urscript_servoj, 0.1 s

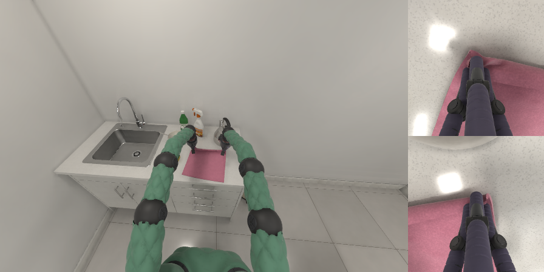R joints -6 74 -1 40 -25 55 -2, 802 -96 48, 27 1 -96, 30 -95 8, 7. L joints -2 69 4 40 -25 54 54, 802 154 49, 28 0 -96, 64 -75 18, 6. Torso joints 289. Camera 62 7 856, 74 6 -67, 8 -100 0
servoj([-0.1113, 1.2932, -0.0148, 0.6925, -0.4449, 0.9584, -0.0362]) # right
rq_move(239) # right
servoj([-0.0368, 1.2059, 0.0620, 0.6957, -0.4385, 0.9347, 0.9361]) # left
rq_move(240) # left
set_torso([0.289])

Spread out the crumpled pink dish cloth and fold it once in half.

servoj([-0.1147, 1.2733, -0.0073, 0.7123, -0.4490, 0.9584, -0.0061]) # right
servoj([-0.0379, 1.2070, 0.0575, 0.6935, -0.4349, 0.9445, 0.9149]) # left
rq_move(243) # left
